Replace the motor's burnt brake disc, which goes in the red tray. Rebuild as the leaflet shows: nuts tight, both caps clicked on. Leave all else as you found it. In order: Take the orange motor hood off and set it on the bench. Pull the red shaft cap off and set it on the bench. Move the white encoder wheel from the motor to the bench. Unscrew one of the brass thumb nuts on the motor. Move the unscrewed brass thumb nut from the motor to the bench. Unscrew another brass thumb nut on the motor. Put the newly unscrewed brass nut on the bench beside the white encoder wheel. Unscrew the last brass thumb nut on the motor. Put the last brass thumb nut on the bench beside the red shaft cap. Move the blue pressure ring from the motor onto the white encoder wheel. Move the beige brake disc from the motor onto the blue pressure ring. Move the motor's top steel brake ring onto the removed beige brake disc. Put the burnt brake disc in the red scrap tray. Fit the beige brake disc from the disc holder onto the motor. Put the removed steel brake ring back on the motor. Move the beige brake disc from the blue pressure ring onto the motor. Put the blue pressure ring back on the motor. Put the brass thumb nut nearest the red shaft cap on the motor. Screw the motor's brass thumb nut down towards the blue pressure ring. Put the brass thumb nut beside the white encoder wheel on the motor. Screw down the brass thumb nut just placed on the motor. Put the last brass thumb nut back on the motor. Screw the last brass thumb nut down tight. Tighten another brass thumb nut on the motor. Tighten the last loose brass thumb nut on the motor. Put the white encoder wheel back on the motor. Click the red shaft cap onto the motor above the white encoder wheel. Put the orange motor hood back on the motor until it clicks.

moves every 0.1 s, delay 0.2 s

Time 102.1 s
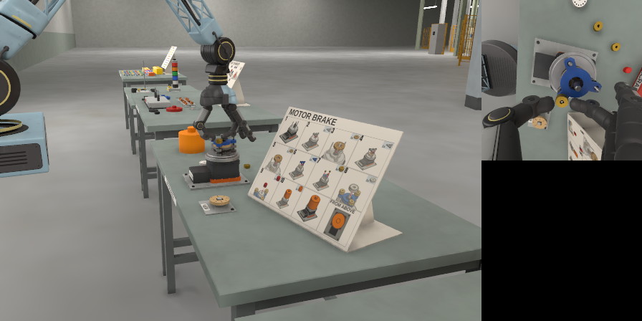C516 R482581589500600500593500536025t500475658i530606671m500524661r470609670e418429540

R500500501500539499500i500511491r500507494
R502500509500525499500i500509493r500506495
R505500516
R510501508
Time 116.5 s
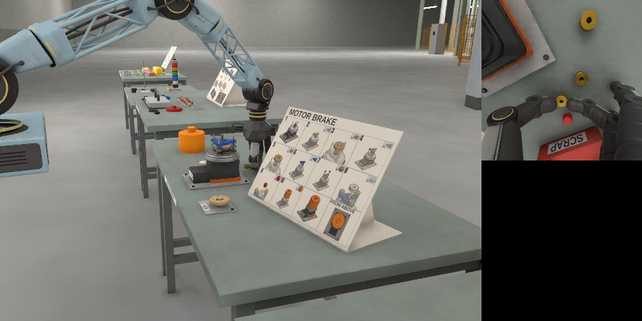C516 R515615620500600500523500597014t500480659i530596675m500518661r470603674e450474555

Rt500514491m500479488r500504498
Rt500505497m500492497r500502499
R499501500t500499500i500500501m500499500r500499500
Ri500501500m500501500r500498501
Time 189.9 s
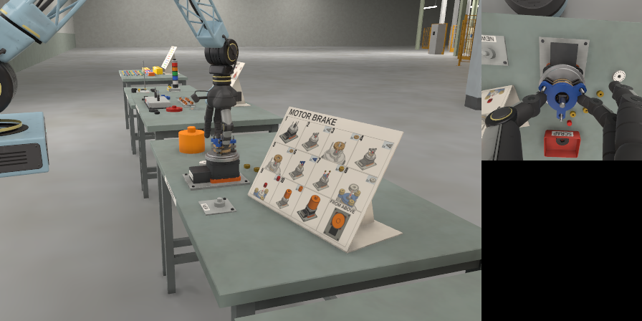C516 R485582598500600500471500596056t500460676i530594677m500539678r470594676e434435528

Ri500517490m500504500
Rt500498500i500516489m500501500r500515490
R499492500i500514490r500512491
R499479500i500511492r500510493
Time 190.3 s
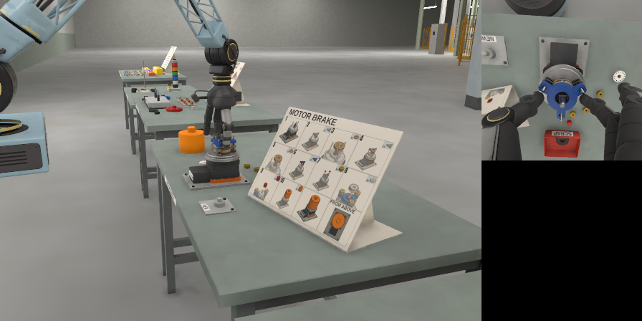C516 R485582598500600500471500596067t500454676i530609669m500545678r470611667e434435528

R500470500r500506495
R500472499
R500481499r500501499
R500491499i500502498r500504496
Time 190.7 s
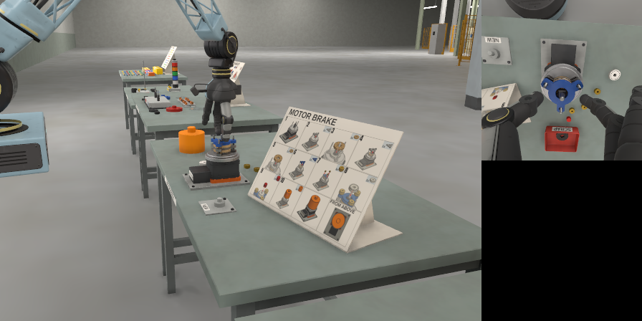C516 R484575598500600500471500596068t500454676i530624658m500545678r470624658e431432526

Ri500502498
hold
hold
Rt500497501i500503497m500502501
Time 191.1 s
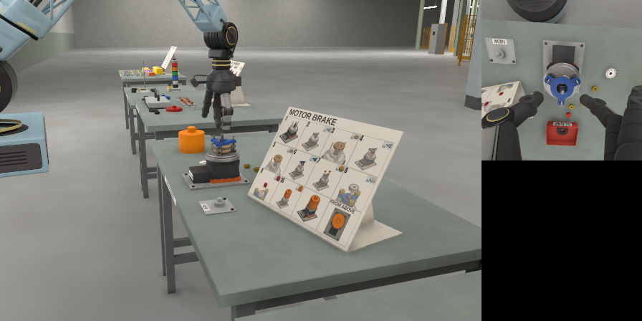C516 R484570597500600500471500596068t500454676i530623659m500545678r470622659e429430525

Rt500486504m500513503
Rt500470504m500529503
Rt500461500m500537500
Rm500533497
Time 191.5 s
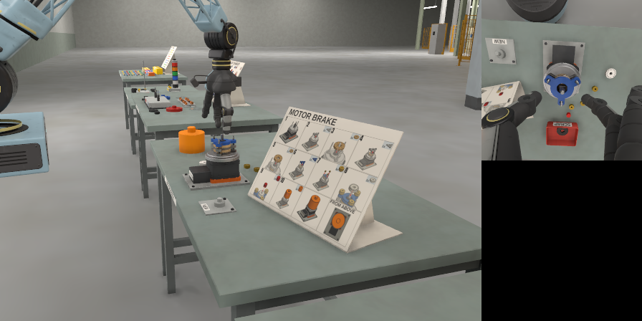C516 R484570597500600500471500596093t500441679i530623659m500558681r470622660e429430525

hold
Rt500490497
hold
hold
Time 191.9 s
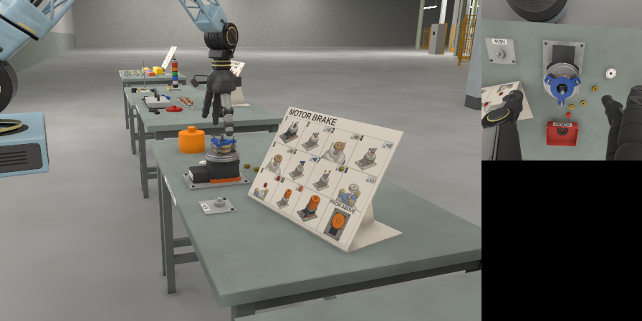C516 R484570597500600500471500596152t500413678i530623659m500589679r470622660e429430525

R507503502500502500500t500501499i500502498m500497500r500503497
R514507505500504500500t500505500m500493500
R519511507500505500500t500509500m500490500
R520512507500505500500t500510499m500490499
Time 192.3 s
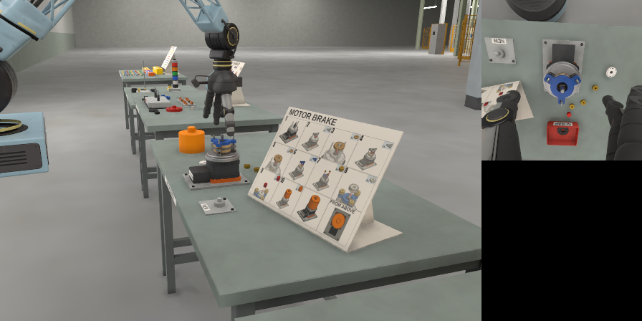C516 R486571598500600500473500596152t500410676i530622659m500588679r470622660e429431525

R518512508500505500500t500510499m500490499
R517513508500506499500t500508499m500490499
R516513509500506499500t500507500m500490500
R516512509500507499500t500506500m500490500
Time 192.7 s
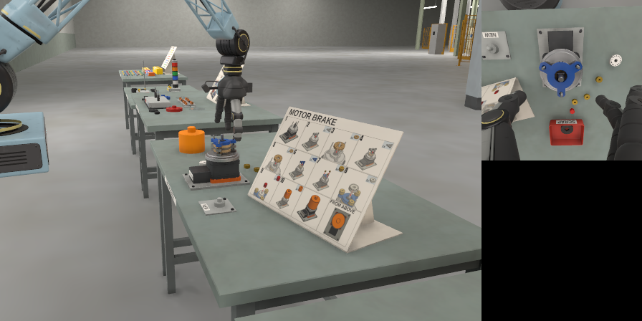C516 R494576601499600499480500598129t500422676i530622660m500575678r470621660e435437529

R515513509501507500500t500507500m500489500
R515514510501507500500t500507500m500488500
R514514510500507499500t500508500m500488500
R513514511500507499500t500508500m500488500
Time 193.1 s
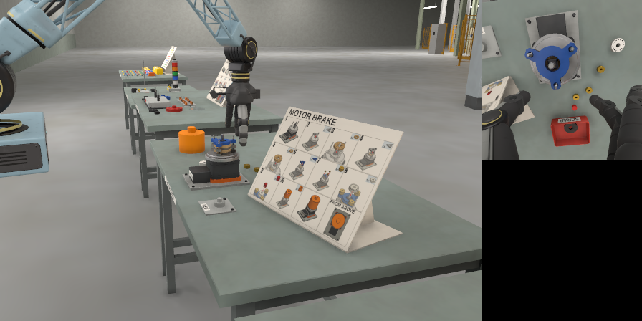C516 R500581605499600500490500599109t500429676i530622660m500562678r470621660e439443533

R511515511500507499500t500509500m500489498
R511516510500507500500t500509500m500489493
R510516510501507500500t500509500m500489488
R511515511501507499500t500509500m500489485
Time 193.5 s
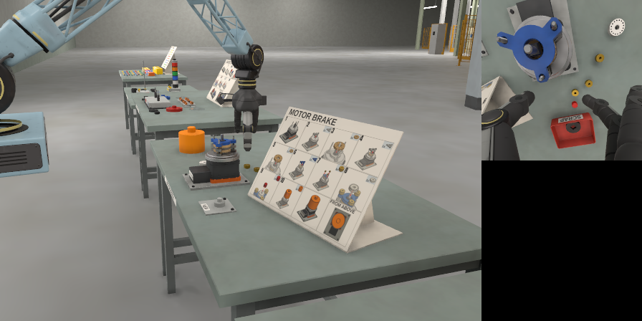C516 R506588609499600499501501600083t500439676i530622660m500545675r470621660e444451540

R510515511500507499500t500509500m500490489
R509516511500507500500t500509497m500490494
R508518510500507500500t500510491m500490498
R509518509500506499500t500511486m500494499
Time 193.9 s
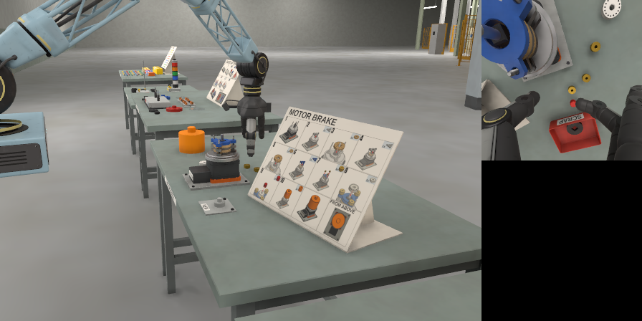C516 R510594614500600499510501599062t500448676i530622660m500533661r470621660e446457543

R507519510500505499500t500511485m500495500
R506520511501505500500t500510489m500497500
R505520508501505500500t500509494
R504519506t500507498
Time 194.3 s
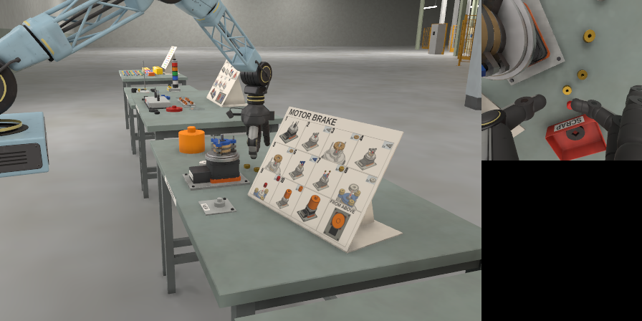C516 R513601618500600499519501598039t500462661i530622660m500525660r470621660e449464548

R502518505500502499500t500506500
R501517503t500505501
R501510502t500503500m500498499r500503497
Rt500505498i500500499m500492496r500501499
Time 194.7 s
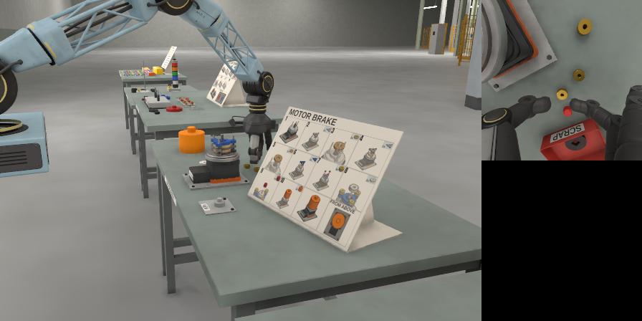C516 R515610620500600499524501597028t500471657i530622660m500523660r470621660e451473552

Rt500502500i500503497m500500501r500504496
Rt500502499i500503497m500497499r500504497
R500502499t500500501m500504502r500503497
R500508499i500505496r500505496
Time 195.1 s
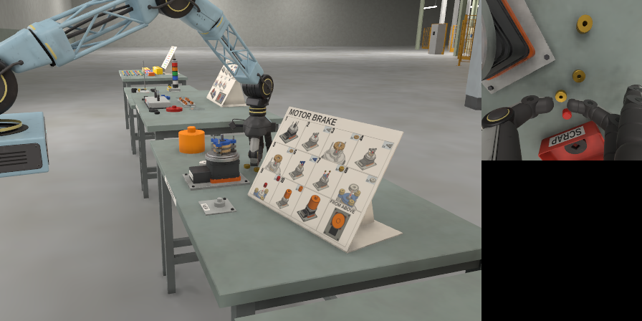C516 R515611621500600500524500597022t500475657i530619662m500520659r470620661e451473553

R500514498t500500501
R500512499r500502498
Ri500504496
Ri500503497
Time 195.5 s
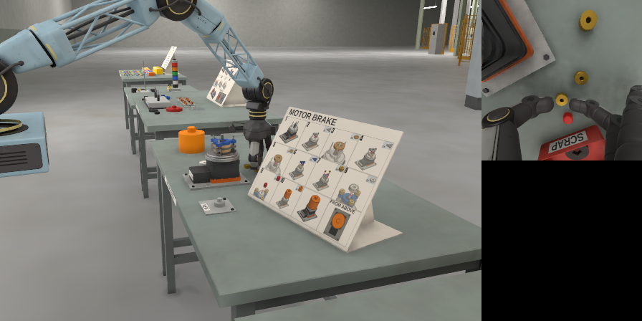C516 R515615620500600499524501597024t500475658i530622660m500522660r470624657e452475553

hold
Rt500502500i500502498m500498500
R500501500t500505500m500495500
Rt500505500
Rt500504500i500503497m500495500
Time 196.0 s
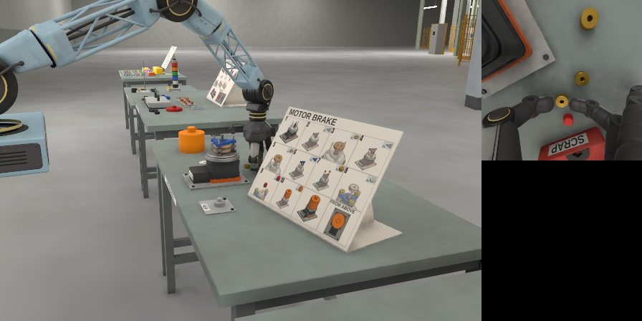C516 R515615620500600500524500597023t500475658i530622660m500522660r470625657e452475553

Rt500503500m500495500
Rt500499499m500498499
Rt500501498i500502498m500495497r500496503
Ri500499500m500496497r500494505
Rt500503498i500498501m500495498r500494505
